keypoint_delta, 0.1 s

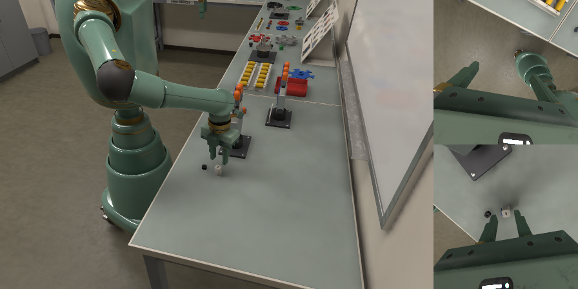R 8 645 758, 0 100 0, 83 0 -55, 36. L -65 407 1579, 0 100 0, -9 0 -100, 110. Base. Camera 711, 0 61 79, 100 0 0

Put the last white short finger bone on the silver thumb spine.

R500502499502500500502499500 L500500500 B500500500
